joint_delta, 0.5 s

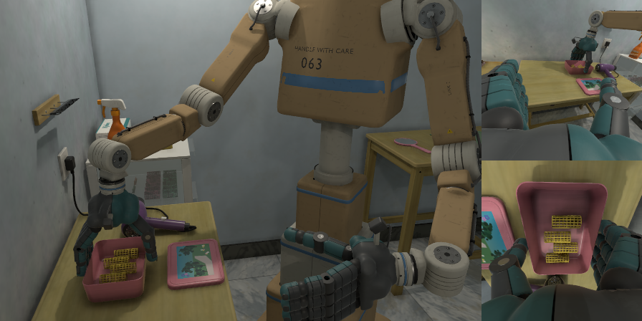R joints 44 15 43 14 -83 46, 642 -307 60, 4 -3 -100, 70 -71 5, 137, tips 0 -83 182, 43 80 184, 14 80 184, -14 80 184, -43 80 184. L joints 13 19 64 110 -67 -1, 577 155 170, 46 -88 -8, -87 -47 16, 156, tips 0 97 180, 43 -94 184, 14 -94 184, -14 -94 184, -43 -94 184. Torso joints 631. Camera 1136 425 626, -76 -54 -36, -57 82 -1

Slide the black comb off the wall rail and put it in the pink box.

R448507695443398531488t500504499i500490500m500490500r500490500l500490500 Lt500500500i500500500m500500500r500500500l500500500
